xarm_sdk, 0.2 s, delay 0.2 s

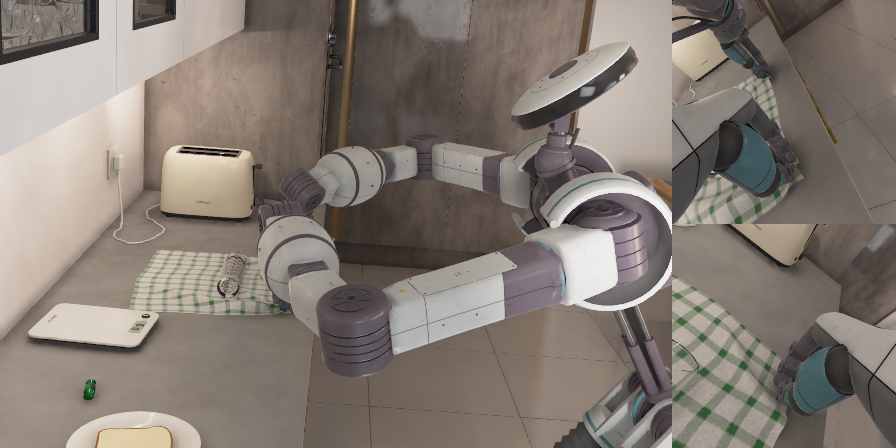R 676 -413 19, 1 -3 -100, 12 -99 3, 0, tips 21 57 150, 30 69 153, 6 66 152. L 654 -134 20, 1 -3 -100, -11 99 -3, 0, tips 21 -49 152, 30 -66 154, 6 -62 152. Camera 523 1632 726, 2 -96 -28, -100 -4 7
right.set_servo_cartesian([676.0, -412.5, 18.7, 178.2, -0.1, 7.0])
right.set_gripper_position(0)
right.move_thumb(21.1, 57.3, 149.8)
right.move_index(30.5, 68.6, 153.0)
right.move_middle(5.6, 66.2, 151.6)
left.set_servo_cartesian([654.4, -134.2, 20.0, -178.1, 0.1, -173.6])
left.set_gripper_position(0)
left.move_thumb(21.5, -48.8, 151.8)
left.move_index(29.5, -65.8, 154.1)
left.move_middle(5.9, -62.1, 152.1)

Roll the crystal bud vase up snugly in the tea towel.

right.set_servo_cartesian([679.1, -414.1, 31.9, 178.3, -0.1, 7.0])
right.move_thumb(24.3, 72.3, 143.2)
right.move_index(29.5, 55.6, 147.8)
right.move_middle(6.6, 63.2, 150.6)
left.set_servo_cartesian([656.8, -133.1, 31.3, -178.3, 0.2, -173.6])
left.move_thumb(24.5, -71.3, 142.6)
left.move_index(29.1, -49.1, 147.0)
left.move_middle(6.9, -58.1, 150.1)
